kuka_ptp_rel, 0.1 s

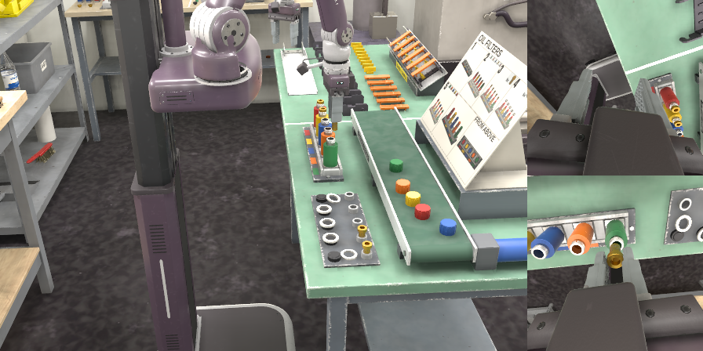R joints -34 27 40 96 -2 18 31, 345 -1 1037, -1 -2 -100, 7 -100 2, 21. L joints 57 27 15 115 -1 22 1, 245 477 1110, 0 1 -100, 84 -54 -1, 57. Torso joints 912. Base. Camera 118 -1517 1683, 2 88 -47, 100 -4 -4

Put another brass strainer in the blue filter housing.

R: PTP_REL {A1 -3.27, A2 2.17, A3 -1.61, A4 -2.98, A5 -0.37, A6 2.53, A7 4.51}
R: GRIP(0.0)
